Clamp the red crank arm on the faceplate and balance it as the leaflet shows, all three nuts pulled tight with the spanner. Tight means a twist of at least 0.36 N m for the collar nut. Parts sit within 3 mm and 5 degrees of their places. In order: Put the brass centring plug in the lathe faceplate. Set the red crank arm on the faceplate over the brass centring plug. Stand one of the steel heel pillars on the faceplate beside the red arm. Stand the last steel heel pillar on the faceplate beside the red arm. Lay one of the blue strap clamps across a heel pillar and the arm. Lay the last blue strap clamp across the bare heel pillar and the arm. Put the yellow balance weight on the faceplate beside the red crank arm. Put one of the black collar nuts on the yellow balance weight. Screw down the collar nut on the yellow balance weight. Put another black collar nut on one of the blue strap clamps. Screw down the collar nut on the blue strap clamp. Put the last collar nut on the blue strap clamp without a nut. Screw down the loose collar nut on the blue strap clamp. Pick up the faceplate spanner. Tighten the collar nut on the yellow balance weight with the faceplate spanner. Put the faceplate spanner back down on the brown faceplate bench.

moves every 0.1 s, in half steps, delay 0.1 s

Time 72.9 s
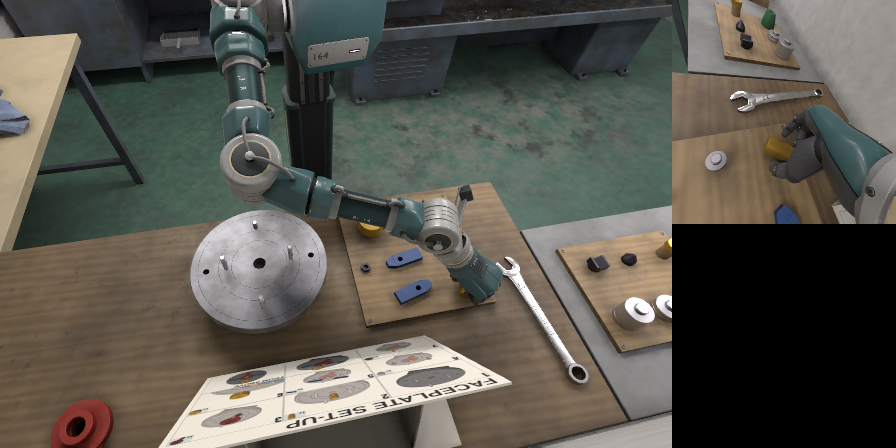C555 R571679339506599511588500452028t515517625i515576626m507544574r490540566l478539560e465619360

R504498509467500519500
R506498510467500519500e535480500
R506502510467500519500
R506502510467500519500
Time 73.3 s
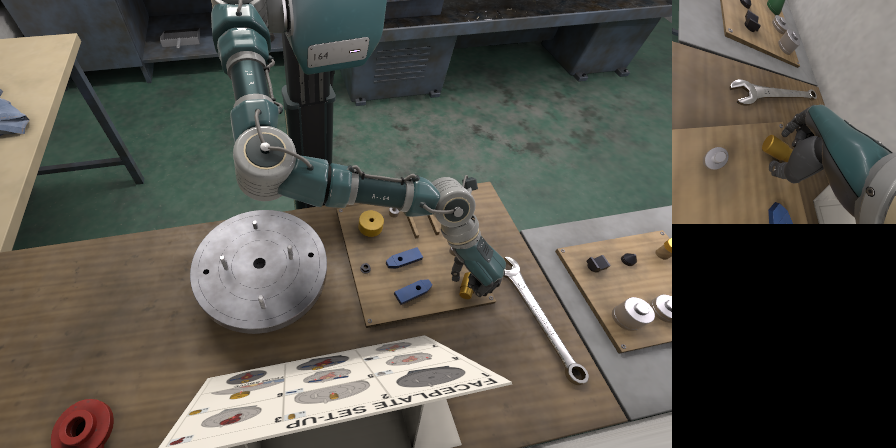C555 R571679339493599486588500452028t515517625i515576626m507544574r490540566l478539560e471615359

R504502509467500519500
R504502509467500519500
R504502509467500519500
R504504509467502519500
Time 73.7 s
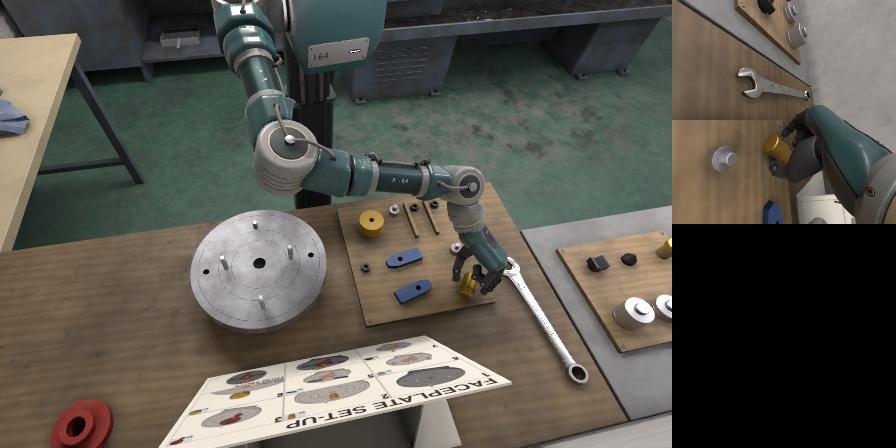C555 R572680339480591463588500452028t515517625i515576626m507544574r490540566l478539560e478614361

R504504509467500519500e542512520
R504506509467500519500e533534526
R504506507467500519500e529548532
R502508509469500517500e527550533
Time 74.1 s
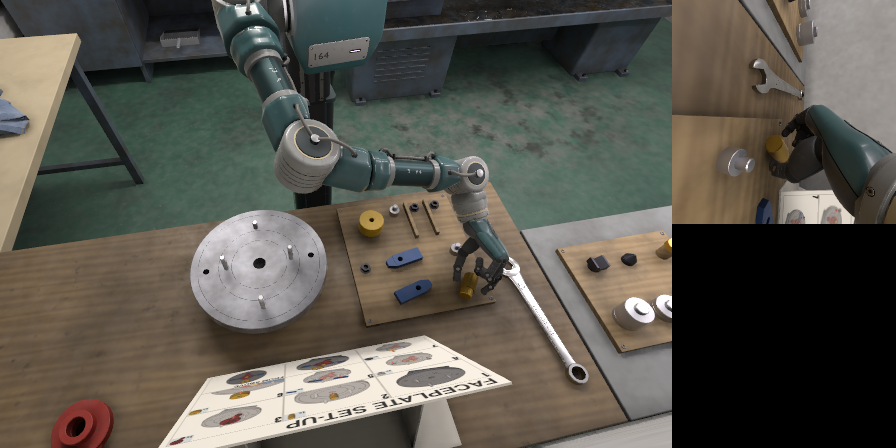C555 R572680340468575442587500451028t515517625i515576626m507544574r490540566l478539560e487617365

R502506509472500516500e524544530
R503506507474500514500e520536527
R501502504484500508500
hold
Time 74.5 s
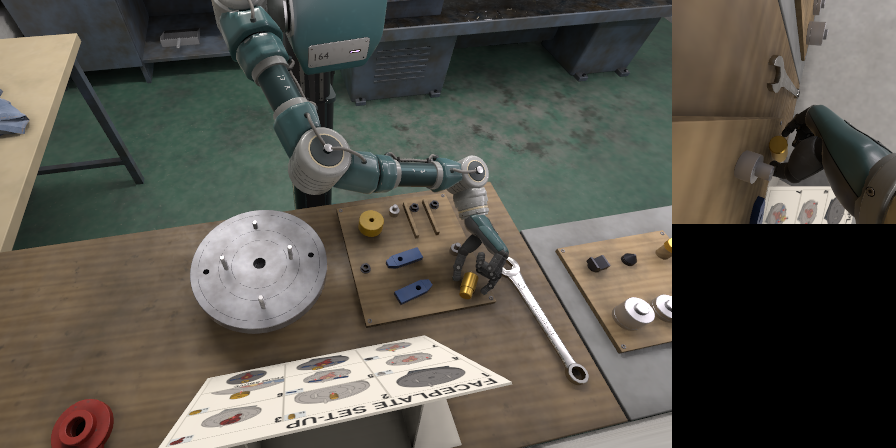C555 R572681341460558429587500451028t515517625i515576626m507544574r490540566l478539560e492626372

hold
hold
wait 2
R496500499
hold
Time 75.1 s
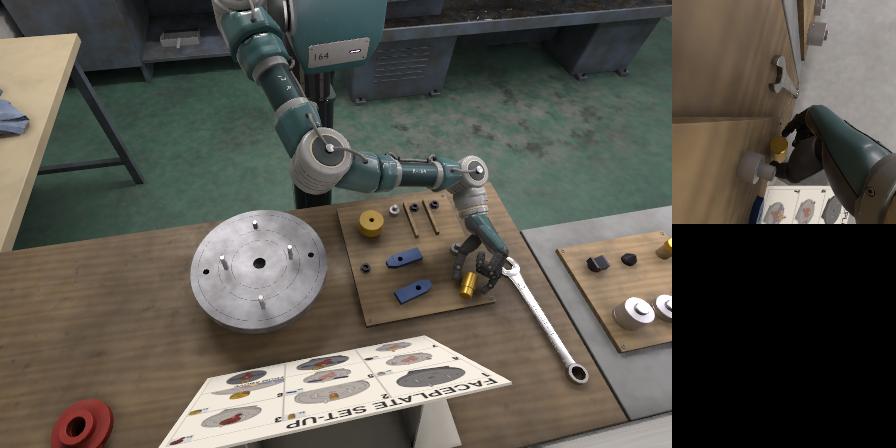C555 R572681341460557428587500452028t515517625i515576626m507544574r490540566l478539560e492627372

R498500501
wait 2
Rt500503500i500497500
Rt500506500i500494500
Ri500494500
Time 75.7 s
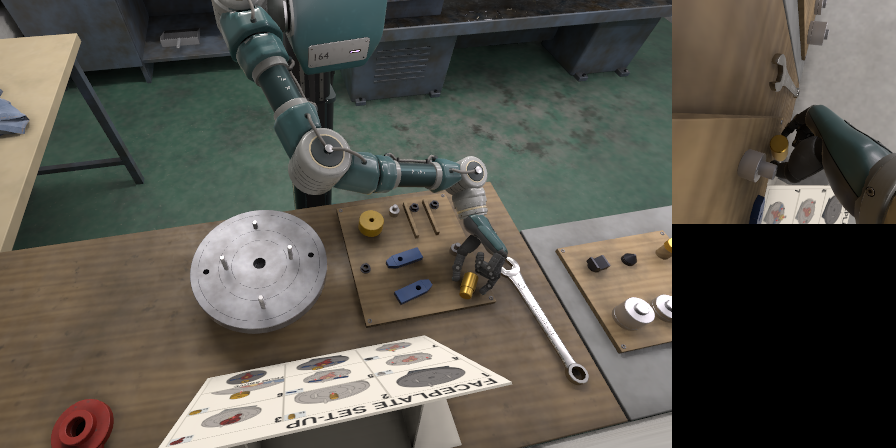C555 R572681340460557428587500452026t515518625i515575626m507544574r490540566l478539560e492627372

Rt500505500i500493500
Rt500505500i500493500
Rt500505500i500493500
Rt500505500i500493500
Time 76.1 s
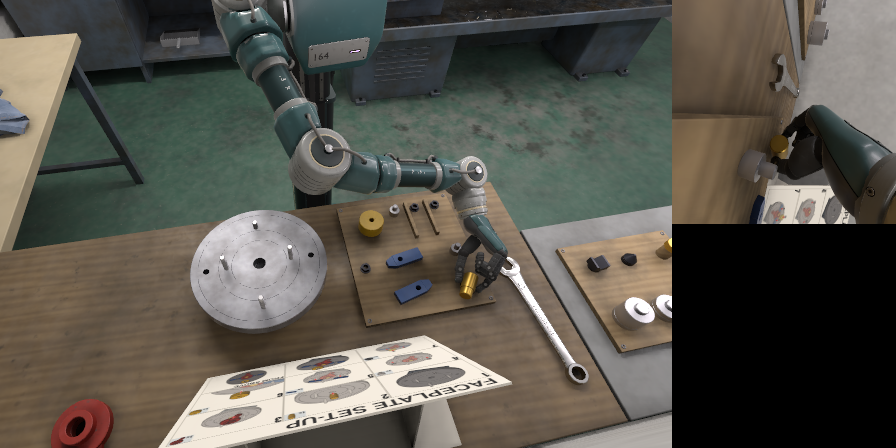C555 R572681340460557428587500451015t515524625i515566626m507544574r490540566l478539560e492627372

Rt500504499i500494499
Rt501512497i502487496m500500498r500501498l501501498
Rt502520494i504481493m500500497r500500497
Rt502521493i504480492m500500497r500500497l501501497
Rt502523493i503478492m500500497r500500497
Rt501522494m500500497r500500497l500500498
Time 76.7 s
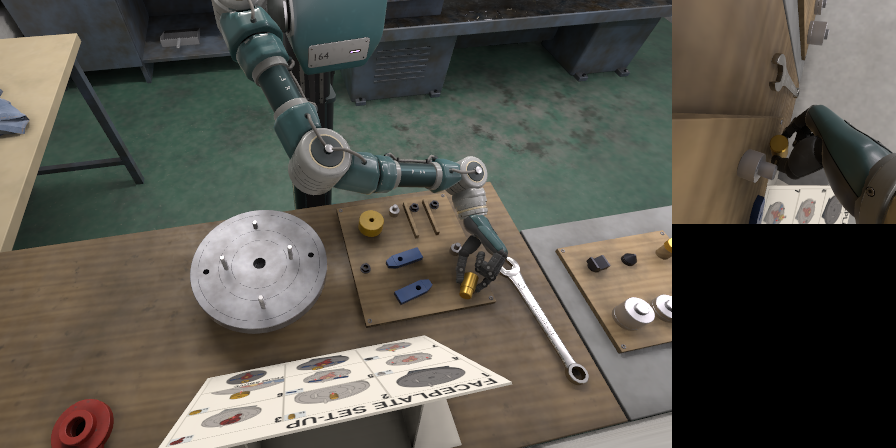C555 R572681340460557428587500451012t515526624i516564626m507544571r490540563l479540557e492627372

Rt502521494m500500497r500500497l500500498
Rm500500497r500500497l500500498
hold
Rm500500497r500501497l500501498
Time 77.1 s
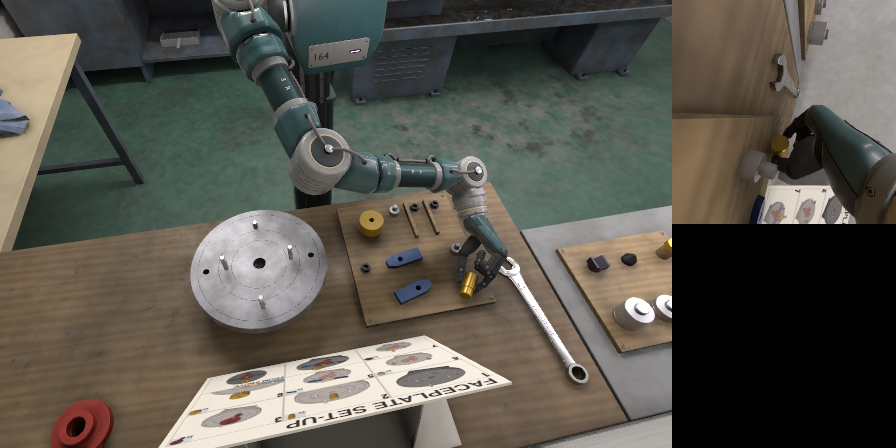C555 R572681340460557428587500452013t515526624i515564626m507544567r490540559l479540554e492627372

R500494502e499508504
R500490502m500500497l500501498e497510503
R500484502e498506501
R500480502t500522494m500501498r500501499l500501498e496506501
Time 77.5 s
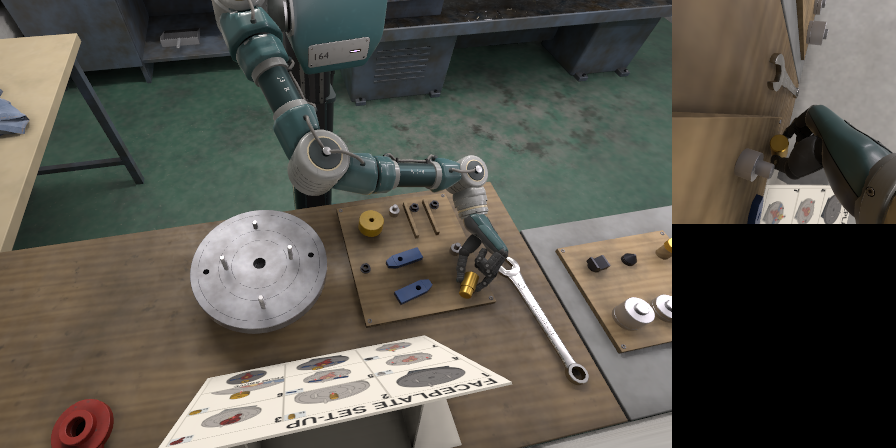C555 R572679340460558429587500451013t516526624i515564626m507544563r490541557l478541552e491628372

R500476502e496506501
R500474502e496504499
R500480502r499502499e500502500
hold
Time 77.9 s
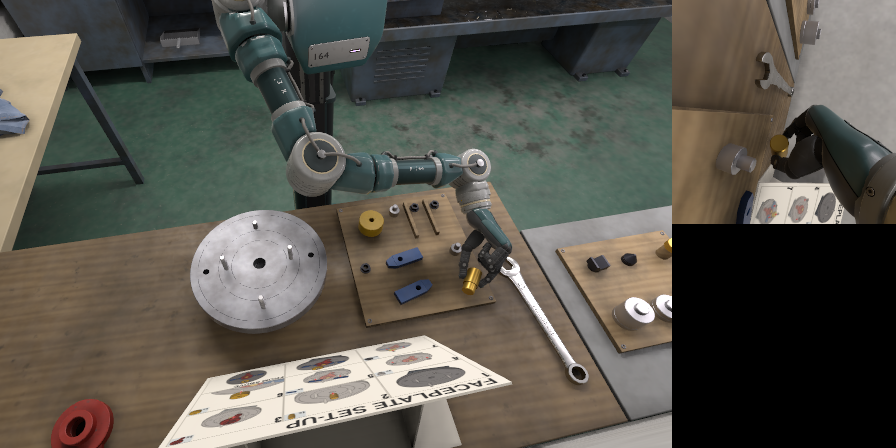C555 R572675340460558429587500451013t516526625i515564626m507545562r490542556l478542551e490629372

hold
hold
R499474504e496508501
R493448503502500499500e487504495
R477434501507502496500
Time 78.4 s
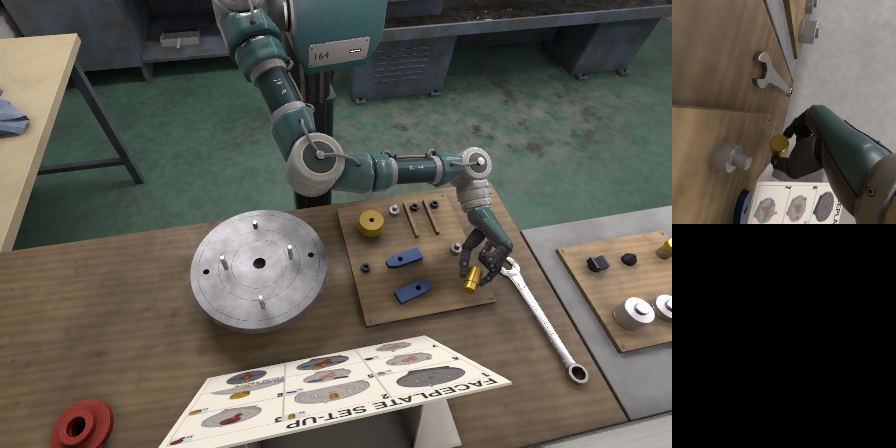C555 R572671341460558429587500452013t516526625i515564626m507545562r489543556l478542550e488630372

R457430500514502493500
R434442501521504489500
R418454499528504486500
R410468499531504483500e402502472
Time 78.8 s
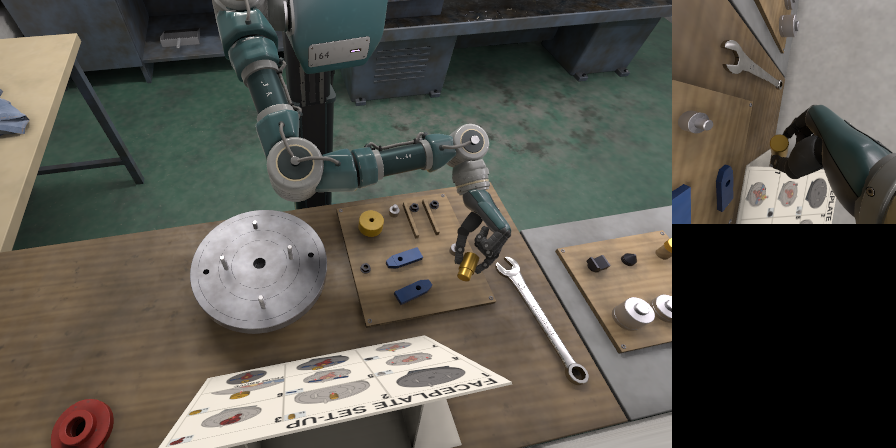C555 R561659341464569437587500450013t516526625i515564626m507545562r489543556l478542550e474628365

R409476501531504483500e398502480
R409482501533506483500t499522493
R412482500533506483500
R412484500533504483500
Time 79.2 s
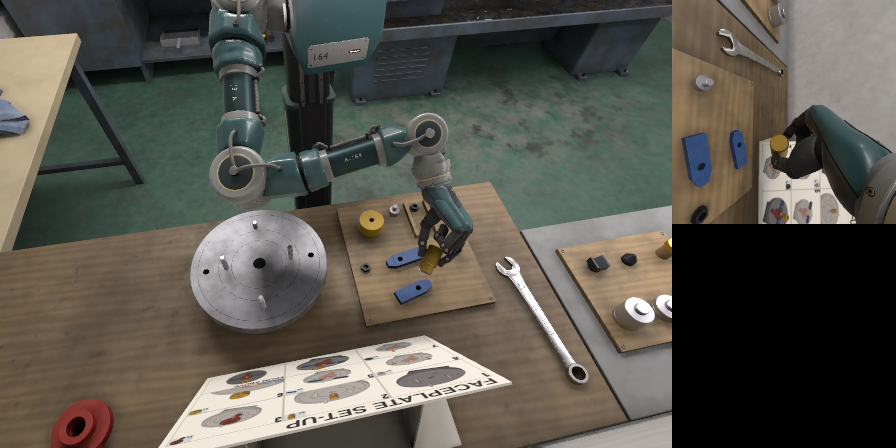C555 R544655341471584454585501448013t515526625i515564626m507545562r489543556l478542550e457629363

R409484501531504483500
R410484499531506483500
R410484499531506481500e392488524
R412482500531504481500
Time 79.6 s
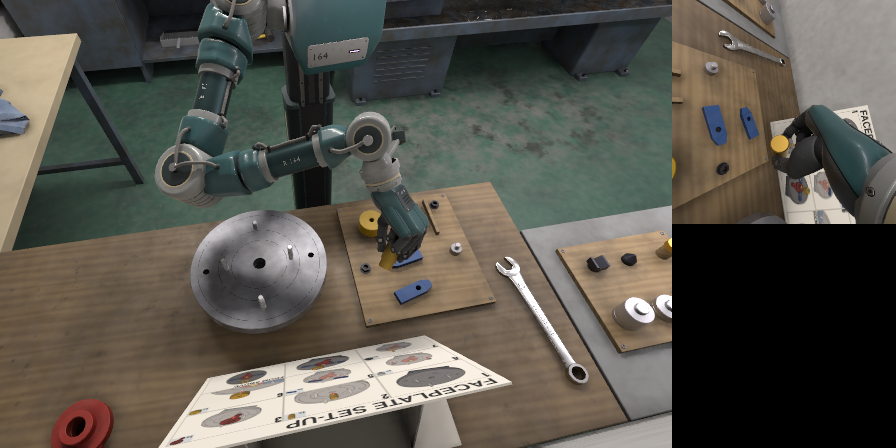C555 R524652341482595476584502445013t514526624i515564626m507545562r489543556l478542550e434630365

R412482500531504481500
R412484500531504481500t503521494
R410486497531506483500
R410486497531506481500
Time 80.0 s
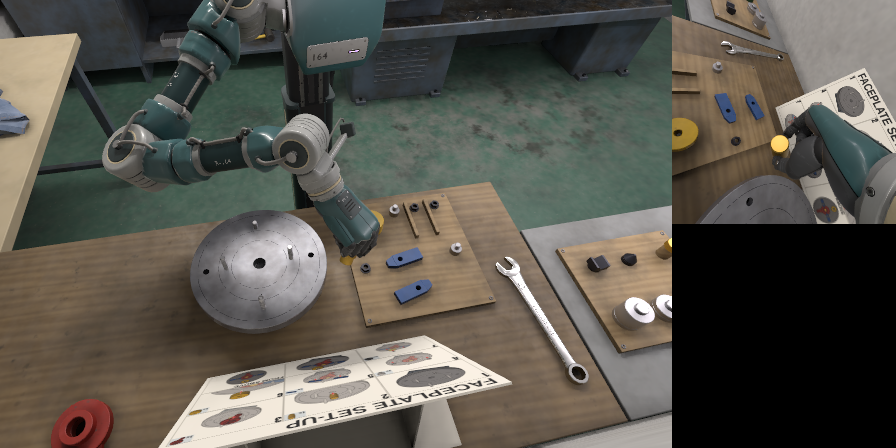C555 R505649341497600499582502443013t513526624i515564626m507545562r489543556l478542550e411626373

R412486498531504481500
R412488500529504480500
R409488501529506480500
R409492501529506480500
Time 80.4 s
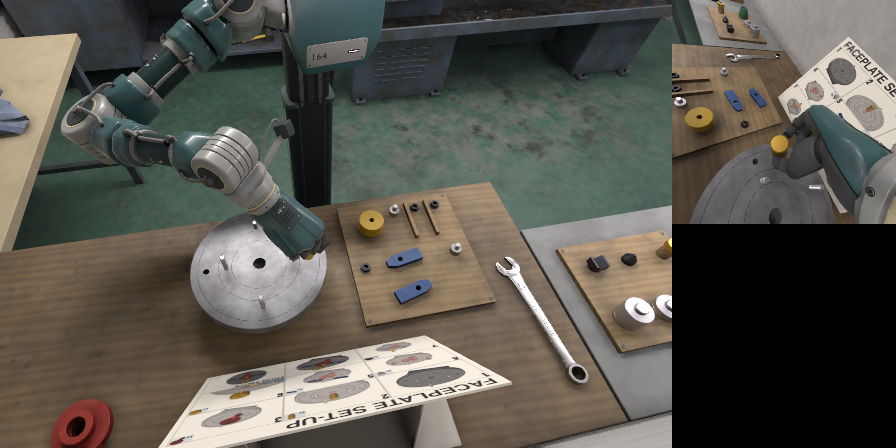C555 R486647341512597522581503441013t514526624i515564626m507545562r489543556l478542550e392619386

R414498500529504480500
R428512501525504483500
R444526501520504486500
R465538502514502491500
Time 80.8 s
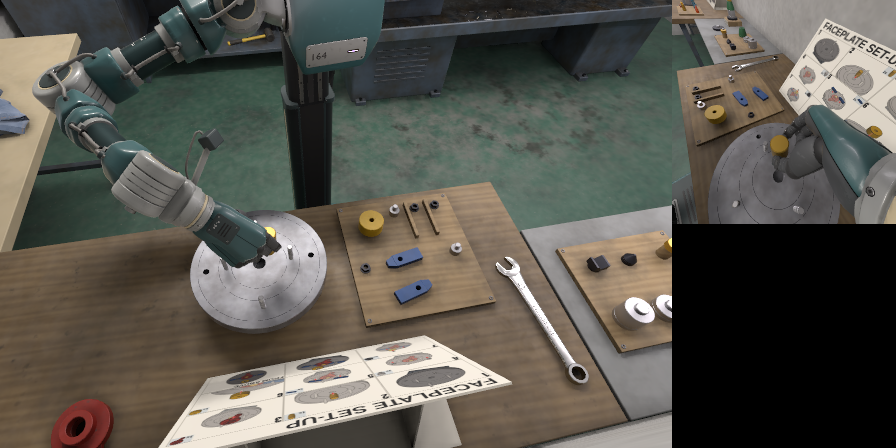C555 R468647342526588540579504439013t514526624i515564626m507545562r489543556l478542550e381612397

R479544501507500496500
R491544502502500499500
R495538503502500500500
R499522504
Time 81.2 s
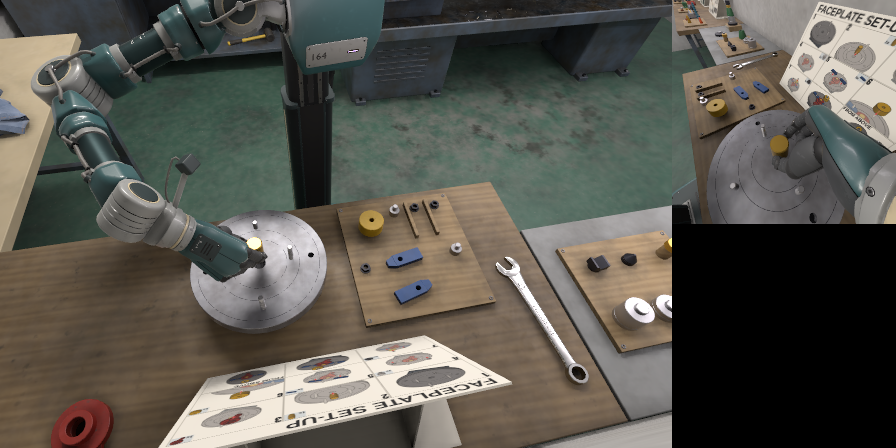C555 R462656341531583546579504438013t514526624i515564626m507545562r489543556l478542550e380612400

hold
R501498502
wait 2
Rt504522493
hold
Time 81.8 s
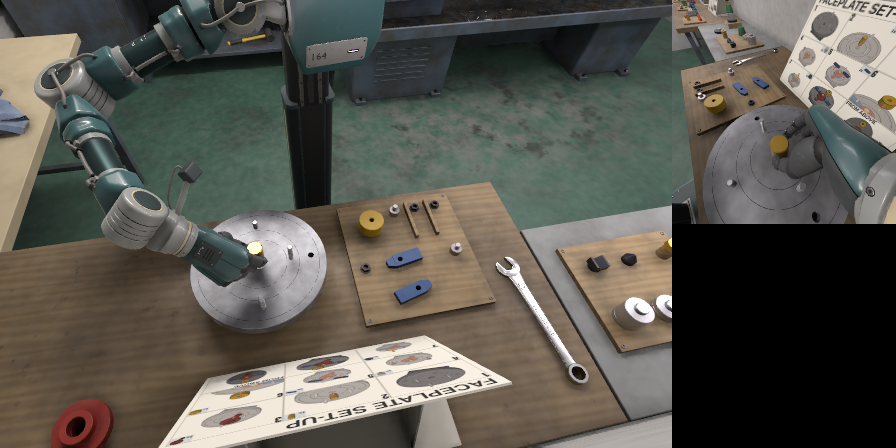C555 R462659342531583546579505438013t514526624i515564626m507545562r489543556l478542550e380614400

R503496503
R505496503
hold
hold
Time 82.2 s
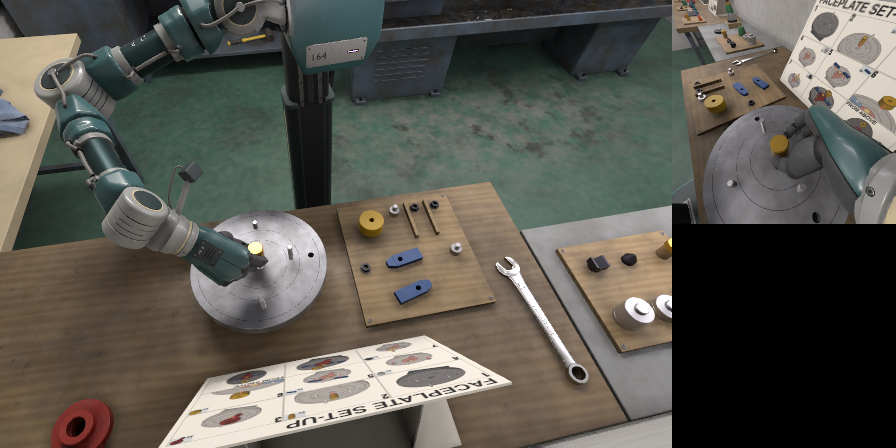C555 R462659342531583546579505438013t515526624i515564626m507545562r489543556l478542550e380614400

hold
R500504502501500496500
R500510502503500495500
R501514504
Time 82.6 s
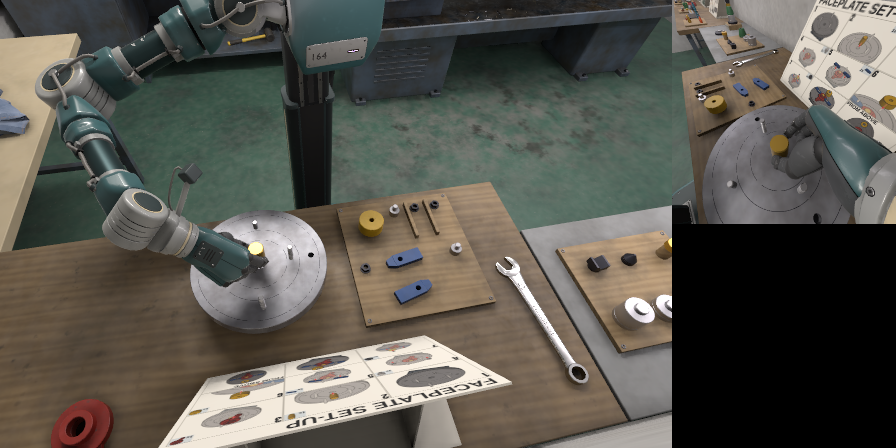C555 R462660342532582547579504438013t515526624i515564626m507545562r489543556l478542550e380614400

R501514504
R501516502
R501516502
R501510502
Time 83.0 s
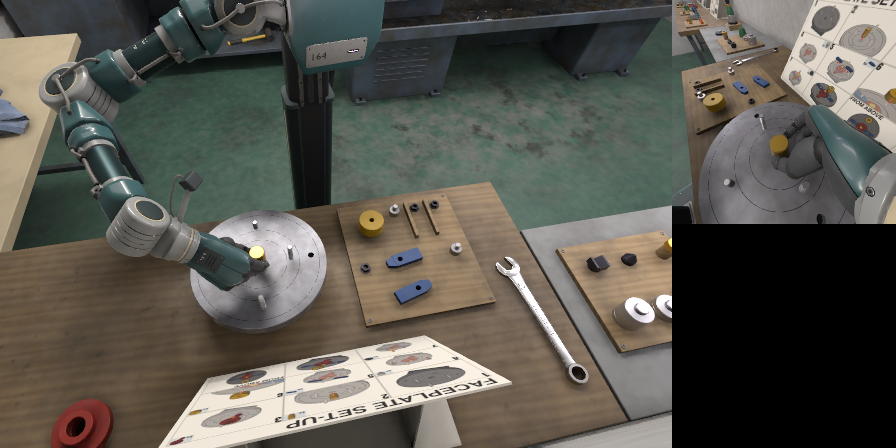C555 R462664342533582547579504439013t515526624i515564626m507545562r489543556l478542550e381616400

hold
hold
hold
Rt502511498i502489497
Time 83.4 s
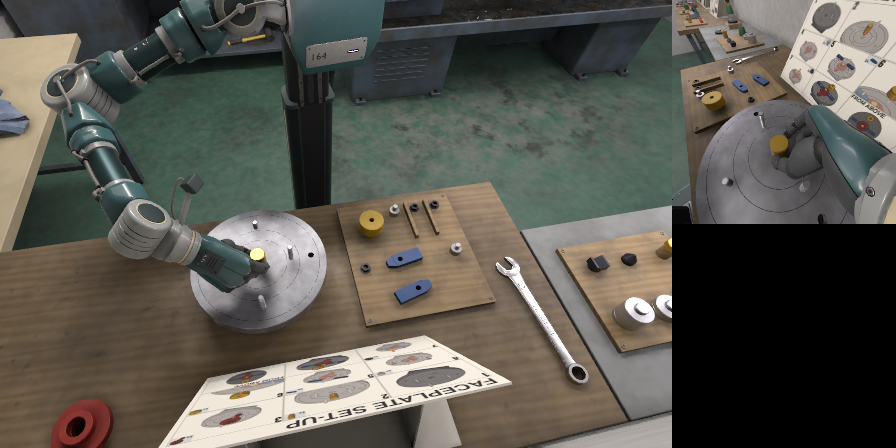C555 R462665342533582547579504439013t515526624i515564626m507545562r489543556l478542550e381616400

Rt501500500i500499500
Rt500499500i500501500
Rt500499500i500501500
Rt500499500i500502500
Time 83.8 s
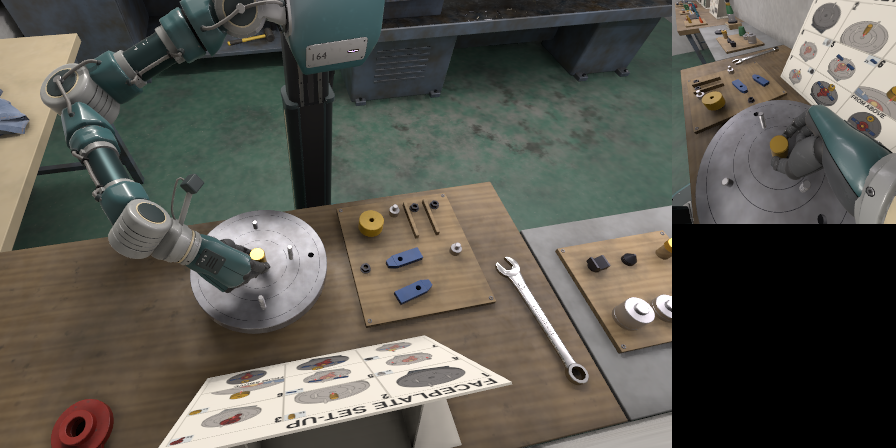C555 R462665342533582547579504439016t515524625i515566626m507545562r489543556l478542550e381616400

Rt500498500i500502500
Rt500492499i500509499m500499504r500498504l501498503
Rt500493499m500499506r500499503l500499503
Rt500497500m500500506r500498506l501498505
Ri500502500m499500506l500499503
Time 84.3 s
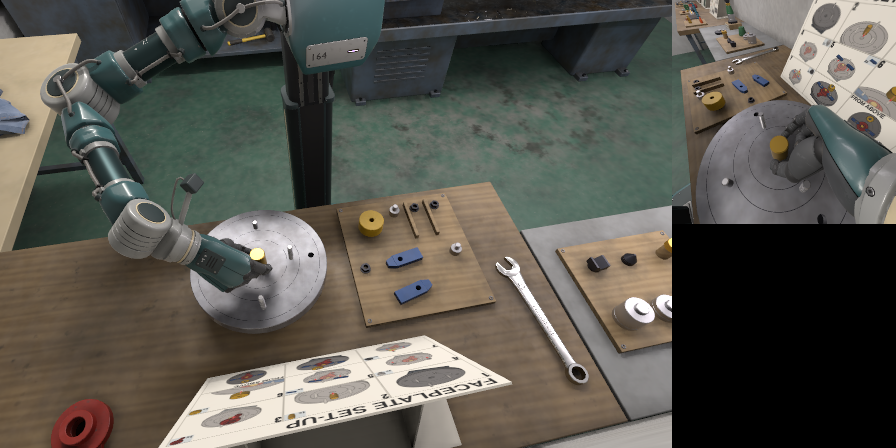C555 R462664342533582547579504439025t514518624i515574625m507544566r490542558l478541553e381616400

Rm499500506r500500504l501498503
Rr500500502l501499503
R501492502m500500502r500500502
R501480502m500500501r500500502
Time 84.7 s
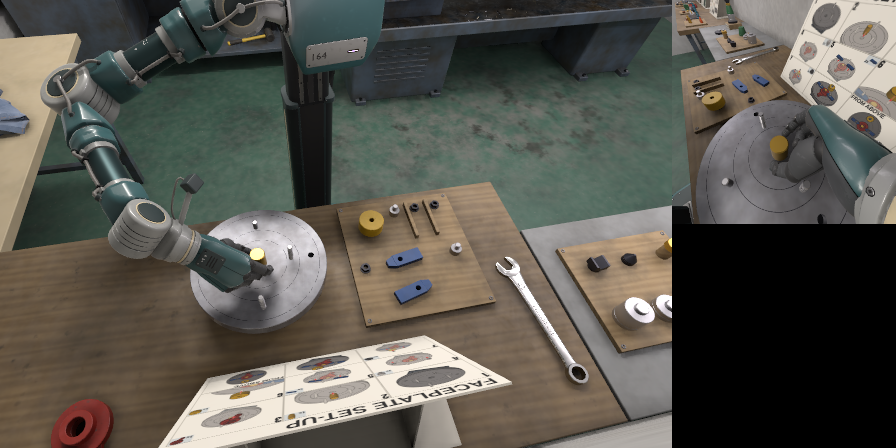C555 R462664342533582547579504439026t514518625i515576625m506544573r490541563l479539557e381616400

R501464502r500500502l500500501
R501450502l500500501
R501440502r500499501e492472500
R501436502
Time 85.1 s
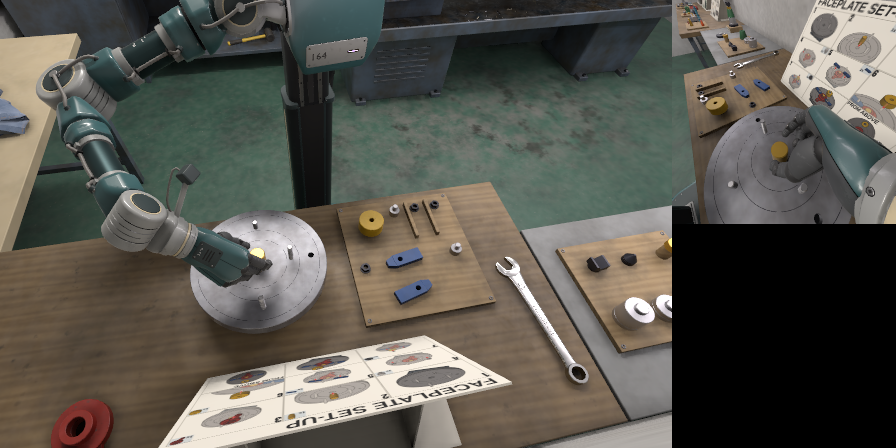C555 R462658342533582547579504438026t514518625i515576625m506544574r490541565l479538559e380614400

R501444502
R501458502
R501474502
R501488502
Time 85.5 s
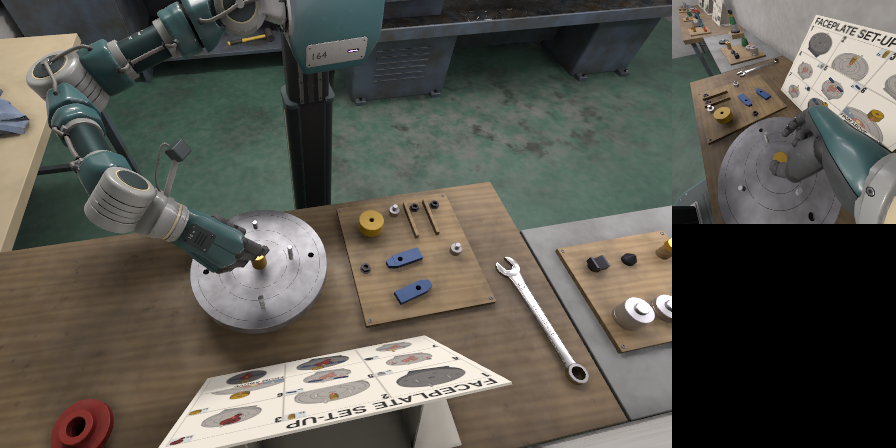C555 R462645342533582547579504438026t514518625i515576625m506544574r490540566l479538559e379609399

hold
hold
B500499500
B502494500
B507483499
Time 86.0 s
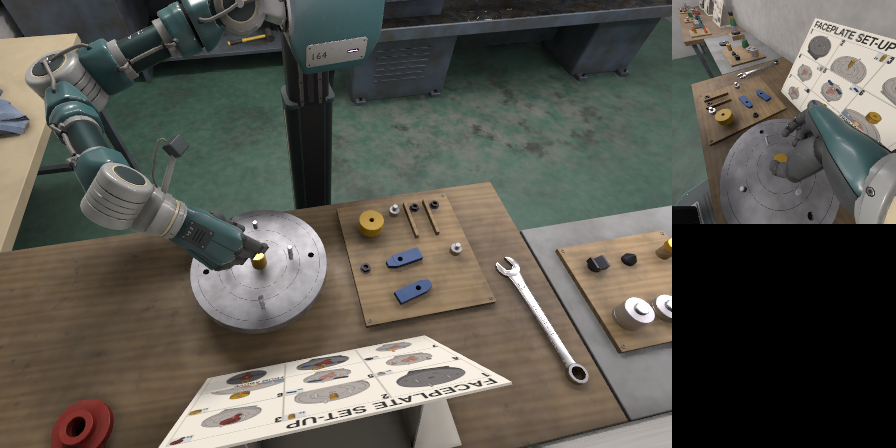C555 R462645342533582547579504439026t514518625i515576625m506544574r490540566l479538559e379609399

B512472499
B515466498
B516465498
Rt501500500 B514469498
